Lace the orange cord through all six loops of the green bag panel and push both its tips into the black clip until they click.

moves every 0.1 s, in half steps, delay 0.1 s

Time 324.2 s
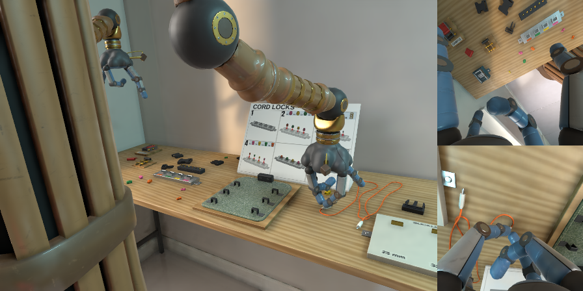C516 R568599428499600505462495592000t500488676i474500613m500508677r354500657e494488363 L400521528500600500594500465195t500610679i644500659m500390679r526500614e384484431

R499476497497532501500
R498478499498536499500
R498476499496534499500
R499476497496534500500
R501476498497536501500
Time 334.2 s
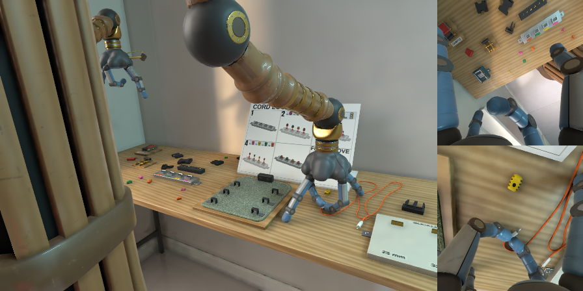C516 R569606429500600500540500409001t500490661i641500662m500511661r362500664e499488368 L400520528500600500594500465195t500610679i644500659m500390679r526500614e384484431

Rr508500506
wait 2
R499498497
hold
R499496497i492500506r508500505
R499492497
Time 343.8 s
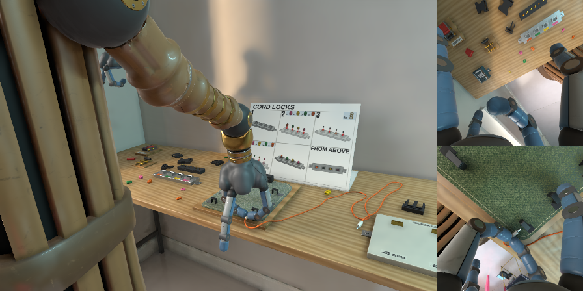C516 R512602416507599510582500443001t500490661i621500674m500511661r379500675e469480326 L400521528500600500594500465195t500610679i644500659m500390679r526500614e384484431

Rt500501500i501500499m500498500r498500499
Ri504500498r495500497
R502500501i505500497m500498499r494500497
R504500501499500502500t500502499i505500497m500497498r495500497
R505502504r497500498
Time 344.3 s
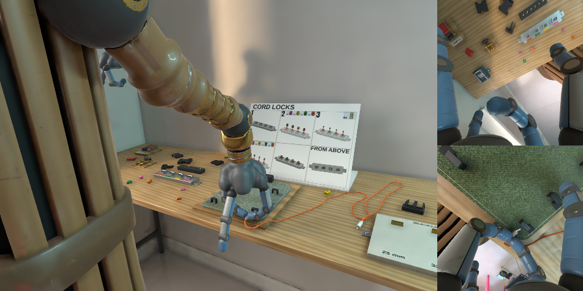C516 R512602416507599510582500443001t500490662i625500672m500510662r374500672e469481327 L400521528500600500594500465195t500610679i644500659m500390679r526500614e384484431

R505502504497500501500
R503502503
R504500501
R502500501i499500501r500500501
R502500501r501500501
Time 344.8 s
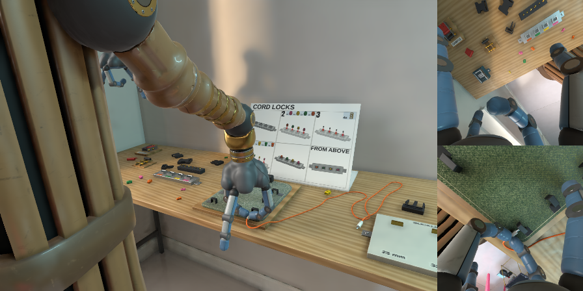C516 R513602417506599508582500443000t500490662i628500671m500510662r373500671e471482329 L400521529500600500594500465195t500610679i644500659m500390679r526500614e384484431

R502500501i498500501r502500501
R502500501t500503498i498500501
Rm500496497r502500501
Ri499500501
hold
Ri501500499r499500499
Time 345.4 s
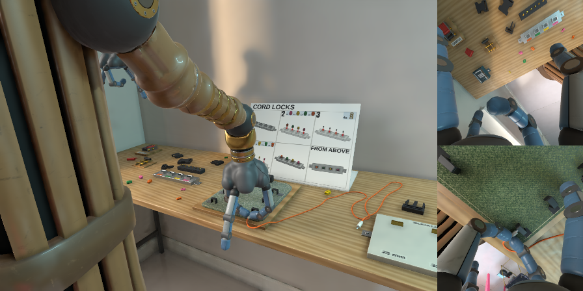C516 R514603418506600508582500443000t500491662i625500673m500510662r375500673e471482330 L400521529500600500594500465195t500610679i644500659m500390679r526500614e384484431

hold
hold
Rr499500499
Ri501500499r499500499
Ri501500499
Rr499500499
Ri502500499r498500499
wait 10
R500498500499500502500
R502498501
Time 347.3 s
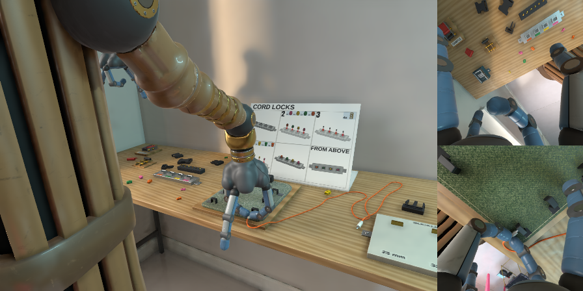C516 R513603418506600508582500443000t500491662i629500670m500510662r372500670e471482330 L400521529500600500594500465195t500610679i644500659m500390679r526500614e384484431

R504498501
R504498501
R504496501497500501500
R504496501
R504498501
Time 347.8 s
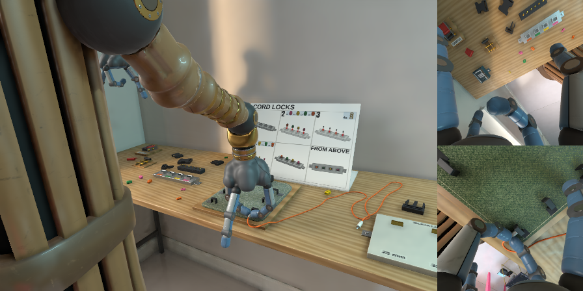C516 R514602419505600507582500443000t500491662i629500670m500510662r372500670e472482331 L400521529500600500594500465195t500610679i644500659m500390679r526500614e384484431

R504498501
R504498501499500502500
R503500503
R503500503
R503500503498500499500
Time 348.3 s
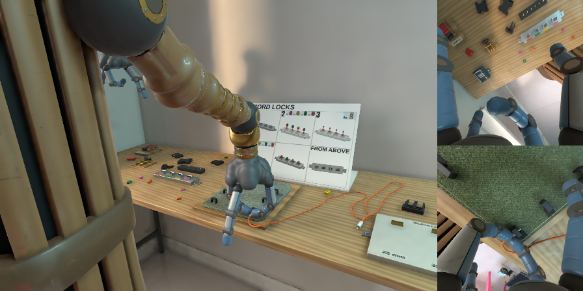C516 R515602420504600506582500443000t500491662i629500670m500510662r372500670e473483332 L400521529500600500594500465195t500610679i644500659m500390679r526500614e384484431

R504498501
R502498501499500502500
hold
hold
Ri501500499r499500499
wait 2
Ri501500499r499500499
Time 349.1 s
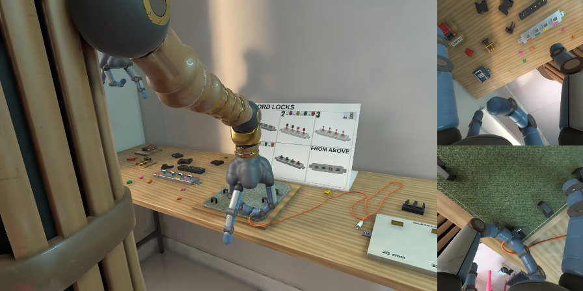C516 R516602420503600505582500443000t500491662i629500669m500510662r371500669e473483334 L400521528500600500594500465195t500610679i644500659m500390679r526500614e384484431

Ri501500499r498500499
Ri502500499
Ri502500498r498500499
Rr499500499
hold
hold
R501500498
hold
hold
R501500498
R501502498
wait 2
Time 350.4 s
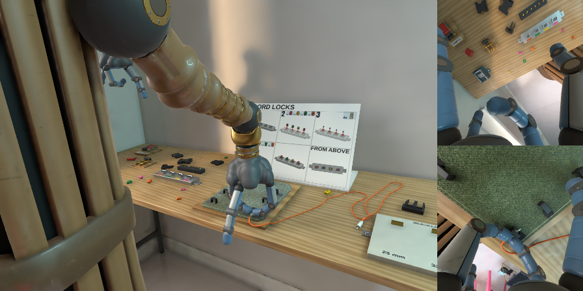C516 R516602420503600505582500443000t500491662i632500667m500510662r368500667e474483334 L400521529500600500594500465195t500610679i644500659m500390679r526500614e384484431

R501502498
hold
hold
R498502499
hold
hold
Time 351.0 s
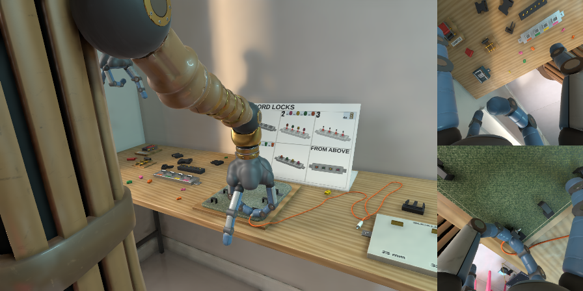C516 R516603420503600505582500443000t500491662i632500667m500510662r368500667e474483334 L400521529500600500594500465195t500610679i644500659m500390679r526500614e384484431

hold
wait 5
R499500497503500499500t500502499i503500498m500497498r499500499
R500500496503500497500t500501499i501500499m500499499
R500500496503500497500t500499500i499500500m500501500r500500501
Rt500498500m500502500r501500501
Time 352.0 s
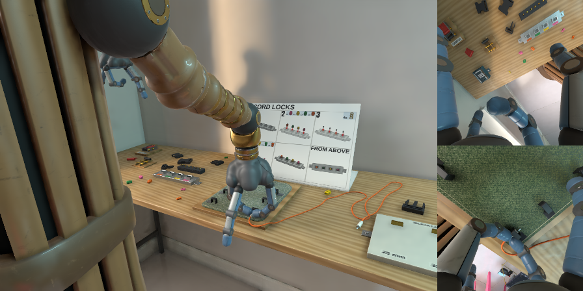C516 R516603420504600506582500443000t500491662i633500666m500510662r368500667e473483333 L400521529500600500594500465195t500610679i644500659m500390679r526500614e384484431

R499500497501500498500t500497500i499500501m500502500
Rt500497500m500503500r501500500
Rt500496500i504500499m500504500r496500498
Rt500496500i505500497r492500495
Ri510500494m500502501r489500493
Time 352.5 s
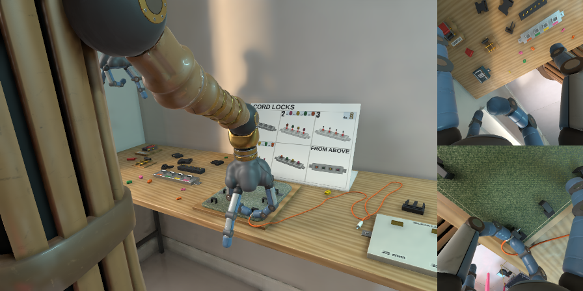C516 R516603420505600507582500443008t500487662i633500666m500514662r368500667e473483332 L400521529500600500594500465195t500610679i644500659m500390679r526500614e384484431

Ri510500494r491500494
Ri508500495r494500495
R499500497
R498500495t500500501i501500499r497500497
R497498492
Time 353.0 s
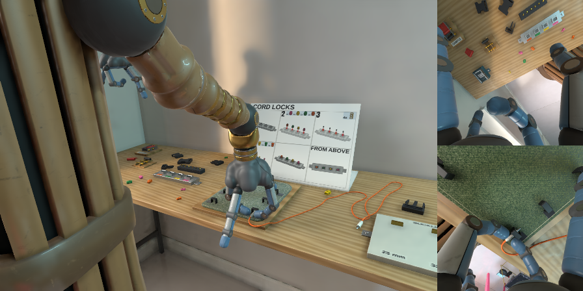C516 R516603420505600507582500443013t500484662i646500658m500516663r358500661e473483332 L400521529500600500594500465195t500610679i644500659m500390679r526500614e384484431

R496498490i502500498
R494500489r495500496
R493500491i504500496
R495500491r498500498
R497500492
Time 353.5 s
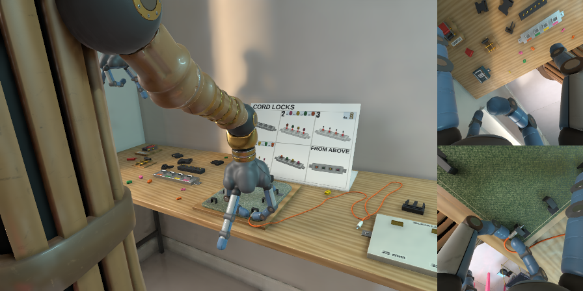C516 R514603418505600507582500443013t500484663i643500660m500516663r355500659e471482331 L400521528500600500594500465195t500610679i644500659m500390679r526500614e384484431

R497500492
R496500494i504500496
hold
hold
R501498498
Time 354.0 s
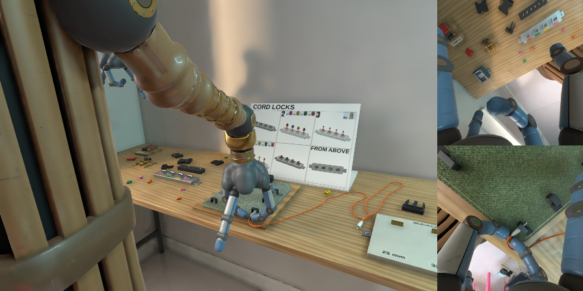C516 R513603417505600507582500443012t500484663i643500660m500516663r354500658e471482329 L400521529500600500594500465195t500610679i644500659m500390679r526500614e384484431

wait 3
Rt500505500i503500497m500495500
R499500497
Rt500505500m500495500
Rt500505500i503500497m500495500
Rt500505500m500495500
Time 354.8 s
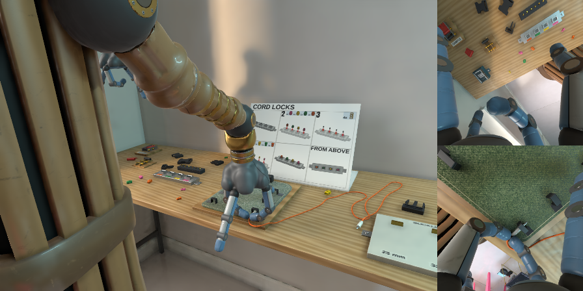C516 R513603417505600507582500443002t500489663i643500661m500511663r354500658e471482329 L400521529500600500594500465195t500610679i644500659m500390679r526500614e384484431

Rt500501499i503500497m500498499
Rt500502498i501500499m500496497r505500504
Rt500503498i499500501r507500506
Ri498500501r508500506
Ri499500501r508500506
